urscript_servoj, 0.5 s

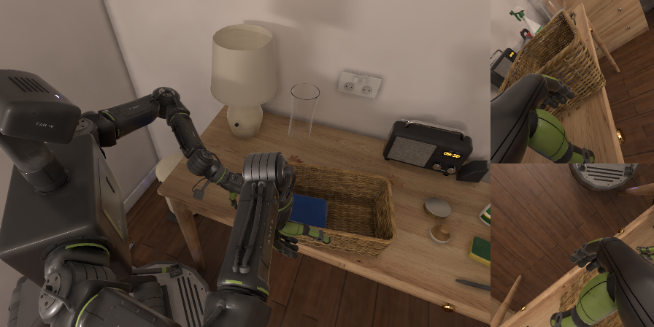R joints 123 49 -102 107 97 -96 -91, 478 -276 290, 68 -45 -59, -48 33 -81, 79, tips 14 0 124, 21 94 126, 4 94 125, -13 95 122, -27 94 107. L joints 76 37 -95 121 26 -57 69, 456 8 64, 21 -14 -97, -80 54 -25, 80, tips 15 1 125, 21 -94 126, 4 -94 125, -13 -94 122, -28 -95 107. Torso joints 331. Camera 263 -506 863, 23 64 -73, 93 -36 -3
servoj([2.1542, 0.8479, -1.7845, 1.8606, 1.6982, -1.6732, -1.5876]) # right
rq_move(44) # right
set_thumb([0.014, 0.000, 0.124]) # right
set_index([0.021, 0.094, 0.126]) # right
set_middle([0.004, 0.094, 0.125]) # right
set_ring([-0.013, 0.095, 0.122]) # right
set_little([-0.027, 0.094, 0.107]) # right
servoj([1.3223, 0.6451, -1.6631, 2.1147, 0.4464, -0.9917, 1.2048]) # left
rq_move(43) # left
set_thumb([0.015, 0.001, 0.125]) # left
set_index([0.021, -0.094, 0.126]) # left
set_middle([0.004, -0.094, 0.125]) # left
set_ring([-0.013, -0.094, 0.122]) # left
set_little([-0.028, -0.095, 0.107]) # left
set_torso([0.331])

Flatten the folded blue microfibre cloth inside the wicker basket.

servoj([2.1535, 0.8478, -1.7847, 1.8591, 1.6974, -1.6726, -1.5893]) # right
set_thumb([0.015, 0.000, 0.124]) # right
set_index([0.021, 0.093, 0.126]) # right
set_middle([0.004, 0.095, 0.125]) # right
set_ring([-0.012, 0.095, 0.122]) # right
set_little([-0.028, 0.096, 0.107]) # right
servoj([1.3276, 0.6212, -1.6578, 2.0784, 0.4624, -0.9821, 1.1936]) # left
rq_move(44) # left
set_thumb([0.015, 0.000, 0.124]) # left
set_little([-0.028, -0.096, 0.107]) # left
